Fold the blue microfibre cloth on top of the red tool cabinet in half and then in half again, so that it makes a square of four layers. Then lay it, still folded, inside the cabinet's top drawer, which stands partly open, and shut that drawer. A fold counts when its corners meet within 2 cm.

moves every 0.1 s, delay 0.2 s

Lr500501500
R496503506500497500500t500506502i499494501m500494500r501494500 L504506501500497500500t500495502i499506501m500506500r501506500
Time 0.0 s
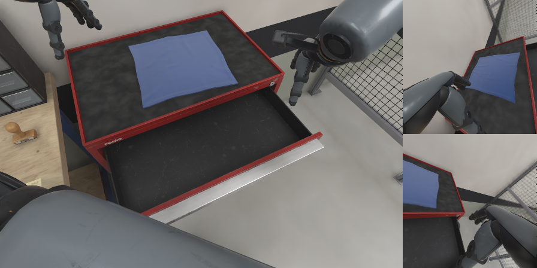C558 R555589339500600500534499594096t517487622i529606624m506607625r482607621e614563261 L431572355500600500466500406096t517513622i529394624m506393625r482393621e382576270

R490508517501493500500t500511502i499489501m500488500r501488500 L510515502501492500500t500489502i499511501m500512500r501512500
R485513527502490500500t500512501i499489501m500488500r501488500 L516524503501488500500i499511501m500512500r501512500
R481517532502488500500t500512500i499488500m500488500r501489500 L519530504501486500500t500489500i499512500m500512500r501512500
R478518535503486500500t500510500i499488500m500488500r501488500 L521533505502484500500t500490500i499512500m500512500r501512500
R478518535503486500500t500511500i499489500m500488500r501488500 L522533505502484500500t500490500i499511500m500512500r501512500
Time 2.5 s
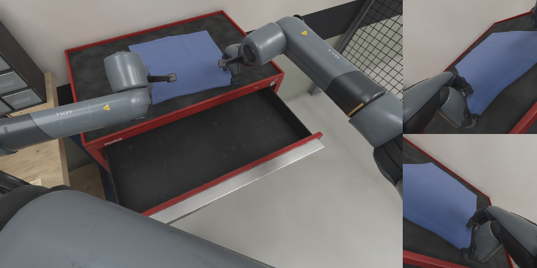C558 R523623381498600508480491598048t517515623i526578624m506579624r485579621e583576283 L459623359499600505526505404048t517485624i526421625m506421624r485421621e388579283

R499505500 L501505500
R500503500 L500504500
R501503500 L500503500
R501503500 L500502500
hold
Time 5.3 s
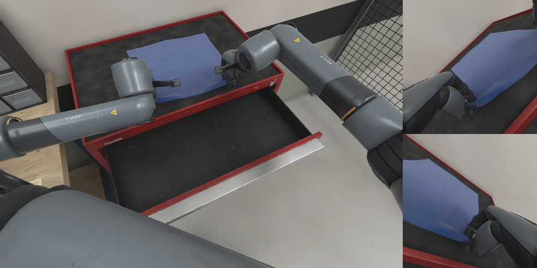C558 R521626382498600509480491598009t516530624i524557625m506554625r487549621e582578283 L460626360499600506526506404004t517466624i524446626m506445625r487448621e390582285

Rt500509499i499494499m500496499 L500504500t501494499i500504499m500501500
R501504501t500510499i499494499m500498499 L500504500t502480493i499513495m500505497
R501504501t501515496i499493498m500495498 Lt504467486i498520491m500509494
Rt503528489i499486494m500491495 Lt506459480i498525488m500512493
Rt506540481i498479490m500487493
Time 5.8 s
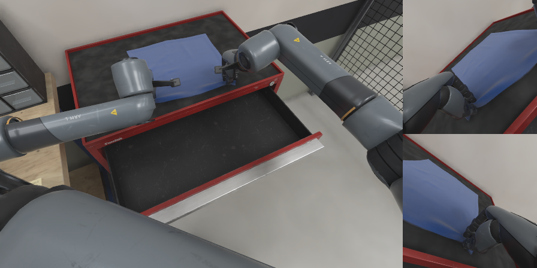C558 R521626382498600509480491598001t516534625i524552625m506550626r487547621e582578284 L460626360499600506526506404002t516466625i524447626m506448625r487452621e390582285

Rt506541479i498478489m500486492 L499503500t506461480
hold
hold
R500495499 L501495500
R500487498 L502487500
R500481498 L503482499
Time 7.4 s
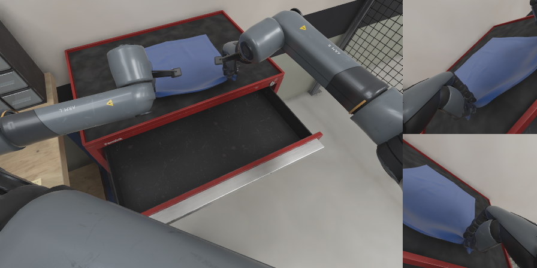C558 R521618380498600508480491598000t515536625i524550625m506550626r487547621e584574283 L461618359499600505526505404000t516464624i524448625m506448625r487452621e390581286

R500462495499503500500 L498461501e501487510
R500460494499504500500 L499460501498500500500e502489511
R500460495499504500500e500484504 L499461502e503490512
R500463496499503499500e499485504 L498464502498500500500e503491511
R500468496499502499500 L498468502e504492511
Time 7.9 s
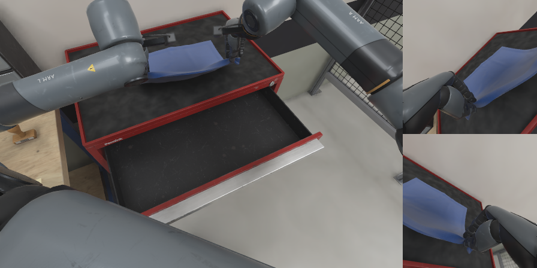C558 R521598378499600508487492599000t515536625i524550625m506550626r487547621e586566285 L461598360499600502526502403000t516464624i524448625m506448625r487452621e390575290

R500472497499502500500 L499472502499500500500e502490509
R500478497499502500500 L499478501499500500500e499485506
R500488498 L500487500
R500496499
hold
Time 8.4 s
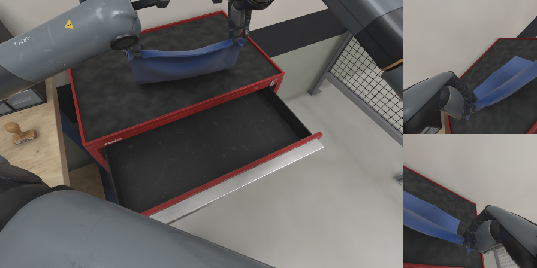C558 R521583376499600507491493599000t515536625i524550625m506550626r487547621e585559287 L460583360499600500525500403000t516464624i524448625m506448625r487452621e391569295

hold
hold
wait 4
R498514502502500501500 L496513501500501500500
R495528504503500501500 L493528501500502500500
R493537506504500501500 L492537502500503499500
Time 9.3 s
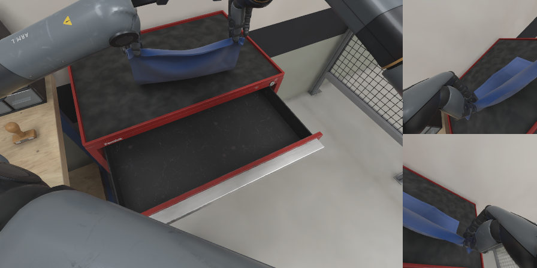C558 R521583376499600507491493599000t515536625i524550625m506550626r487547621e585558287 L460583361499600500525501403000t516464624i524448625m506448625r487452621e391568295

R492539508504500501500 L491539504500503499500
R491539514504500501500 L490538512
R491533522505500502500e484516502 L490533520500501500500
R491529529505500502500e478512505 L490529528
R491526532505500501500 L490526533
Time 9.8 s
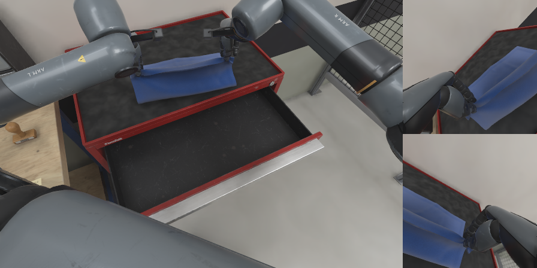C558 R517603382497599514491486599000t515536625i524550625m506550626r487547621e583567287 L455603365500600500521500402000t516464624i524448625m506448625r487452621e388574287

R490523533505500501500e471497510 L490523534
R490522532505500502500e469491510 L490523532
R493518528504500501500e468490508 L492520527
R495514523504500501500 L494517522
R496511518504500501500 L495513518
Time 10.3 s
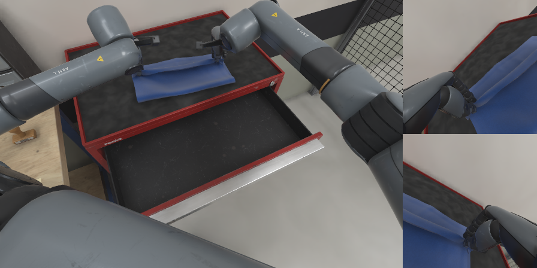C558 R511617399495598521491478597000t515536624i524550625m506550626r487547621e568568290 L449616381500600499521499402000t516464624i524448625m506448625r487452621e392578290

R497509513 L497510514
R498505507 L498504508
hold
hold
R501498500501500500500
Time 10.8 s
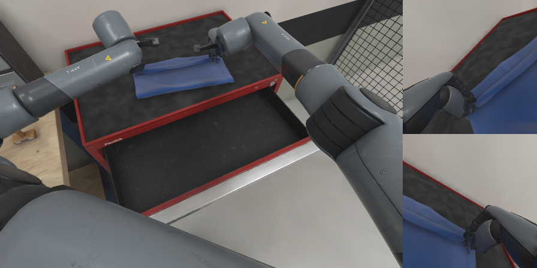C558 R509622406494597524491475596000t515536624i524550625m506550626r487547621e554566292 L447622389500600500521499402000t516464624i524448625m506448625r487452621e395581293

hold
hold
Rt507539480m500487492 L500501500t506462481i498524488
R500500500t505528487i499488494m500494495r500505501 Lt504474489i499512495m500503497r499493501
Rt502507496i500505499m500508499r499514501 Lt501500498i501492500m500488500r498480502
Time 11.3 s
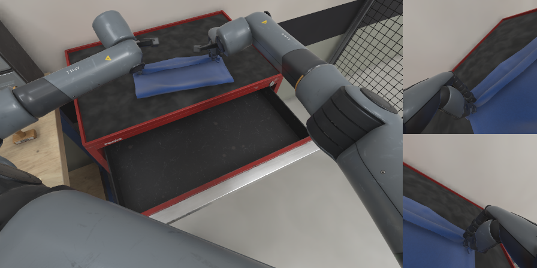C558 R509622406494597525491474596000t515536624i524550625m506550626r487547621e554566292 L447622389500600500521500402000t516464624i524448625m506448625r487452621e395581293

Rt501490499i501515501m500516499r498518501 Lt501519500i502479500m500477500r497471501
Rt502487500i502517500m500516500r499513500 Lt501523500i502476499m500478500r498480500
Rt501484500i502516499m500512499r499509499 Lt501521500i502481499m500485500r499492498
Rt500493500i501507499m500504499 Lt500508500i501492499r500496498
Rt500499500i500501500r500503500 Lt500501500m500499500
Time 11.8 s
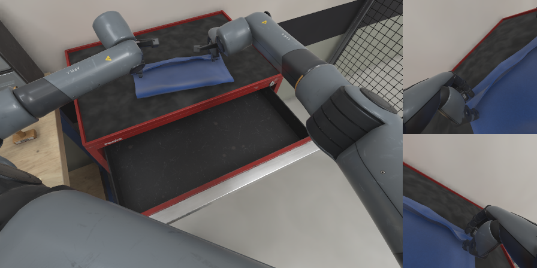C558 R509622406494597525491474596021t517529623i525565625m506567625r486565621e554566292 L447622389500600500521500402038t517480624i526427625m506426625r485426623e395581293

Rm500499501 Li500501500
Rm500499501
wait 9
R500502500501500501500 L500502501
R500504502502500501500 L499505503
R499503504505500501500 L498504507
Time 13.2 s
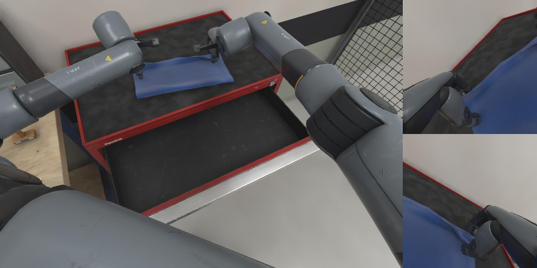C558 R509622406494597525491474596027t517525623i525568625m506568625r486568621e554566292 L447622389500600500521500402044t517484624i526423625m506423625r485423621e395581293

R498501506508500502500 L497502511
R498500507509500503500 L496501513
R498499508510500503500 L496500514
R497499508511500503500 L496499515
R498499508511500503500 L496500514
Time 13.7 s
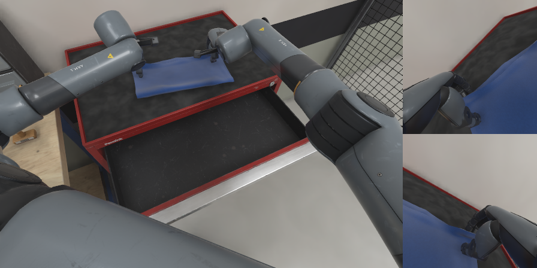C558 R509622409491593535492464593026t517525623i525568625m506568625r486568621e554568292 L446624393501600500521500402044t517484624i526423625m506423625r485423621e397582295

R498498508509500503500 L496499512
R498498506507500502500e491495501 L497498510
R498494503504500501500e498494501 L498495506
R500489501502500500500 L500490503
R502482498 L503481501
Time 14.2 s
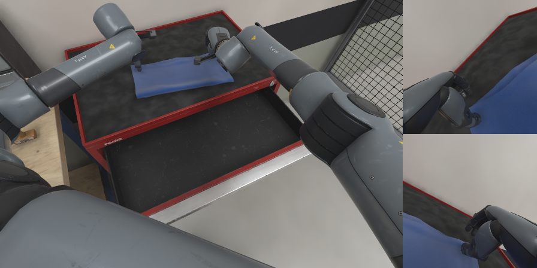C558 R507622414486585551494448585026t517525623i525568625m506568625r486568621e551568292 L444623401501600500521500402044t517484624i526423625m506423625r485423621e400582299

R504475494500501500500 L508475501500502501500
R516476485497503500500 L520479500500510501500
R529481475494505500500 L535485499499519500500e506493510
R539486468492506500500 L544491498499525500500e509495512
R542488465491507499500 L548493499499527501500e513498514
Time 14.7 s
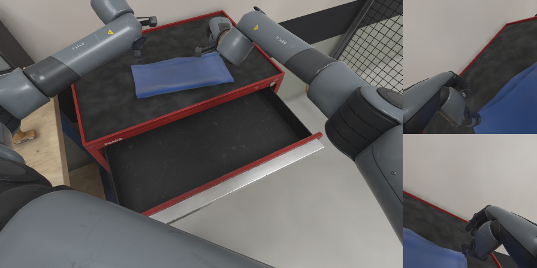C558 R510611411487584552496447585026t517525623i525568625m506568625r486568621e564566292 L448614402500600500515500401044t517484624i526423625m506423625r485423621e401579302

R542490465490507499500 L549495499499528500500e516499515
R542489465490507499500 L548495499499529500500
R542489466490507499500 L547496498499529500500
R543490465490507498500 L548496498499528500500
R543490465490507498500e532490476 L549495498499528500500
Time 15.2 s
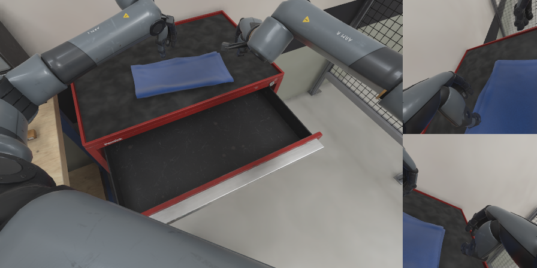C558 R532604393494591540507460591026t517525623i525568625m506568625r486568621e591562283 L473611401498600498464497407044t517484624i526423625m506423625r485423621e408577310

R544490466491507499500 L548496499500528500500
R544492467491506499500 L543500502500526500500
R544494467491506499500 L537505504499524500500
R541497470493505499500 L530509505499520500500
R538498473494504500500 L525511506500517500500
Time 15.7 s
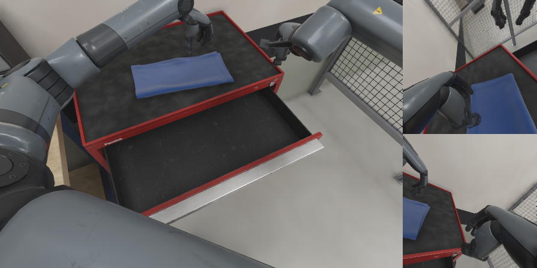C558 R556599374501597526519474595026t517525623i525568625m506568625r486568621e609556269 L499609401496600498422496437044t517484624i526423625m506423625r485423621e424576320

R534499477494504500500 L521509506500514500500
R530499480495503500500 L518508505500512500500
R524499484496503499500 L515507504500510500500
R519499487497502499500 L511505504500508500500
R510499492 L506503502
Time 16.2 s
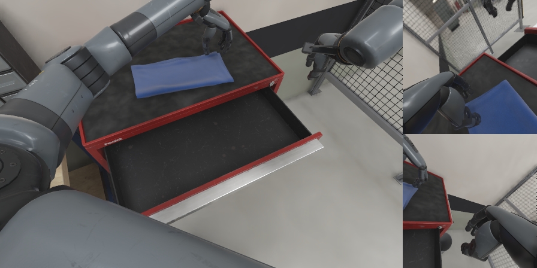C558 R576598360503599516526484595026t517525623i525568625m506568625r486568621e619552255 L512614404495600498407495465044t517484624i526423625m506423625r485423621e441574326

R503500497
hold
hold
hold
L500500500
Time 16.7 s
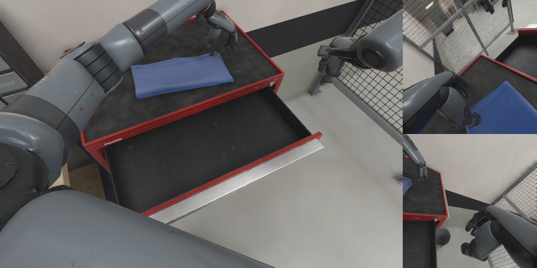C558 R581598356504599514528486595026t517525623i525568625m506568625r486568621e621550251 L516616405495600498404495471044t517484624i526423625m506423625r485423621e447572327

L500505500
L500511500
L500515499
L500516499
L500515499
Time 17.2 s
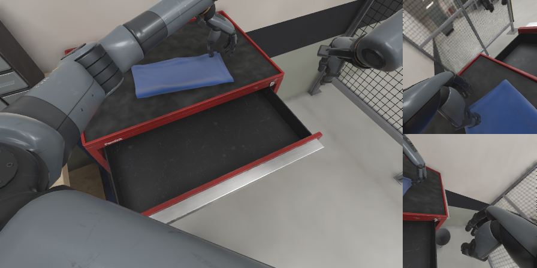C558 R581598356504599513528486595026t517525623i525568625m506568625r486568621e621550251 L516618405495600498404495471044t517484624i526423625m506423625r485423621e447573327

L500512500
L500508500
L500505500
L500503499
hold
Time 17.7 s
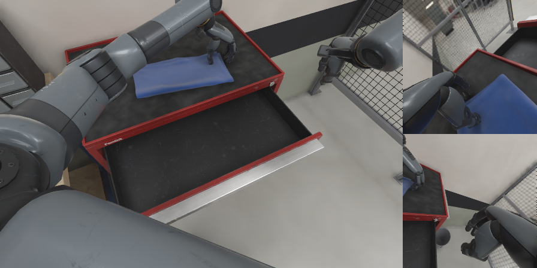C558 R581598356504599513528486595026t517525623i525568625m506568625r486568621e621550251 L516625405495600498404495471044t517484624i526423625m506423625r485423621e448576326

R500500501 L499503500
hold
hold
Lt500496500i500503500m500503500r500503500
Lt500494500i500505500m500505500r500505500
Lm500505500
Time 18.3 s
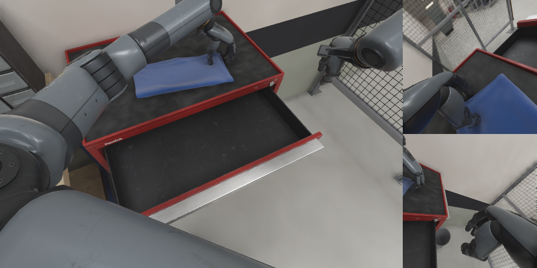C558 R581598356504599513528486595026t517525623i525568625m506568625r486568621e621550251 L516626405495600499404495471044t517484624i526423625m506423625r485423621e448576326

Lt500495500i500505500m500505500r500505500
Lt500494500i500505500m500505500r500505500
Li500505500m500505500r500505500
Lt500494500i500505500m500505500r500505500
Lt500493500i500505500m500505500r500505500
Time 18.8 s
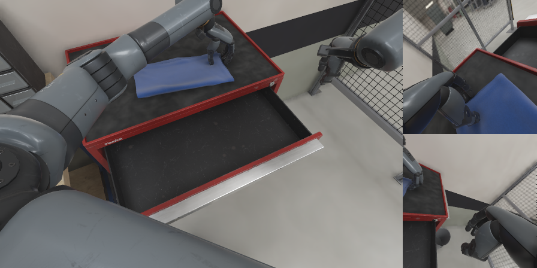C558 R581598356504599514528486595026t517525623i525568625m506568625r486568621e621550251 L515626405495600499404494471033t517480624i526431625m506431625r485430621e448576326

Lt500493499i500505500m500505500r500505500
Lt500492499i499505500m500506500r500505500
L501503500t501492499i499506500m500506500r500505500
Li499506500m500506500r500505500
Lt501494500i499506500m500506500r500505500
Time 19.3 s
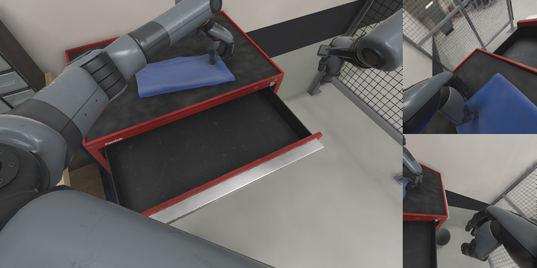C558 R581598356504599514528486595026t517525623i525568625m506568625r486568621e621550251 L515626405494600499404494471020t516474624i525438625m506439625r486438621e448576326

Lt501494500i499506500m500506500r500505500
L501502500t500493500i499507500m500506500r500505500
Lt500498499i499507499m500506499r500505500
Li499507498m500506499r500505500
L500503500t501490498m500502499r501507500
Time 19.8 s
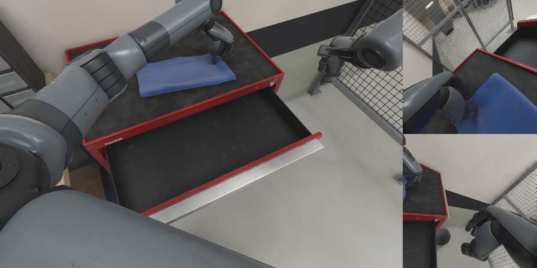C558 R581598356504599514528486595026t517525623i525568625m506568625r486568621e621550251 L516625405495600499404494471007t516470625i524446626m506447625r487445621e448576326

Lt502483496i499507497m500502498
Lt503478494i499509496m500503497
L500503500
Lm500504498
L501503500500501500500
